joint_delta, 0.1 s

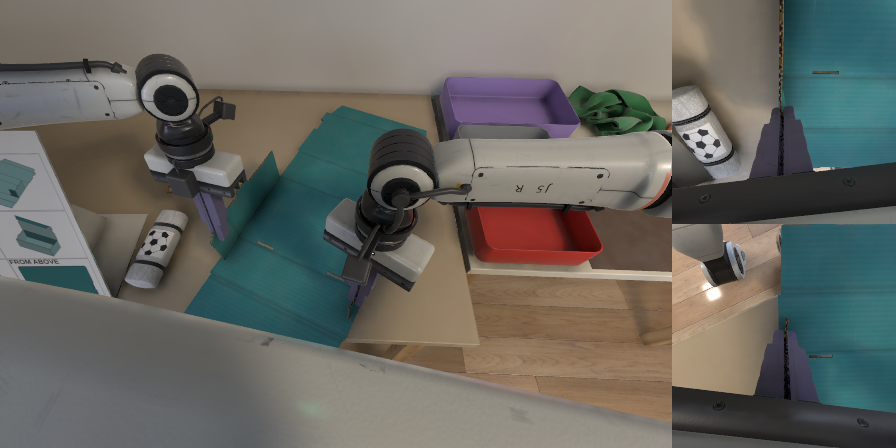R joints 81 15 -98 109 -92 78 -64, 303 12 69, -16 7 -98, 39 92 0, 2. L joints 84 59 -100 111 90 -84 48, 369 279 70, -18 1 -98, -7 -100 1, 2. Torso joints 369. Base. Head 12 58. Camera 137 14 543, 52 11 -85, 21 -98 0

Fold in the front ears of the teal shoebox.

R495506503507486490590502 L494504508503503508584502 B500500500
